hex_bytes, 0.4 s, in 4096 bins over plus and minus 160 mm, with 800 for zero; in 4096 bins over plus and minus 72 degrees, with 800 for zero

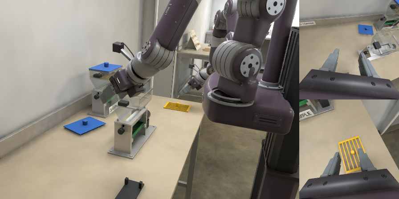R 229 461 1452, -60 74 30, 45 0 89, 50. L -95 258 737, -54 68 50, 68 0 73, 56. Base. Camera 570, 2 34 94, 100 -6 0

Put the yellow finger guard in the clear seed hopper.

8008008008008008007827EE7C67E680081280A673800800800
